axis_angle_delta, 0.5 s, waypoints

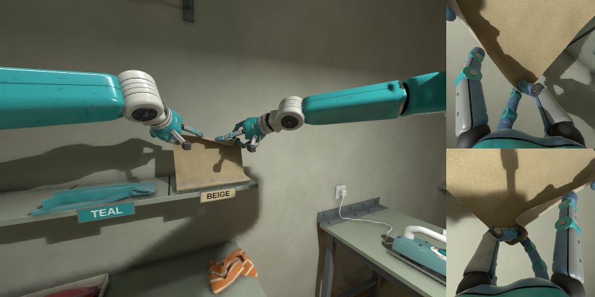R 684 -205 1293, 82 45 -36, 32 17 93, 0, tips 0 -8 120, 83 0 119, 0 5 118, -76 0 122. L 667 -5 1308, 90 -25 -36, -35 10 -93, 0, tips 0 3 124, 75 0 122, 0 -4 127, -75 0 122. Base. Head -15 8. Camera 166 -24 1333, 96 -26 -14, -26 -97 0

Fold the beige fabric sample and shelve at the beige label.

right position: 2.9 0.3 -2.8; rotation: -0.18 0.28 -0.94 4.8; thumb: 0.0 2.1 -1.6; index: 0.1 0.0 -0.1; middle: 0.0 -2.7 -2.4; ring: 0.0 0.0 0.0
left position: 3.0 0.3 -2.9; rotation: 0.11 0.38 0.92 3.3; thumb: 0.0 -3.1 -2.7; index: 0.1 0.0 -0.1; middle: 0.0 4.8 -4.5; ring: 0.0 0.0 0.0
base: 0.0 0.0 0.0
